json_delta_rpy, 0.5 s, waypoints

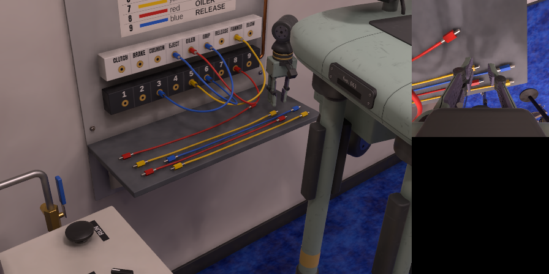R 718 -94 853, 5 0 -100, -1 -100 0, 30. Base. Camera -605 657 1637, 80 -30 -53, -35 -94 -1

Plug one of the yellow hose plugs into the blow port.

{"arm": {"position": {"x": -10.6, "y": 19.7, "z": -8.6}, "rotation": {"roll": 0.8, "pitch": 0.1, "yaw": -34.4}}}
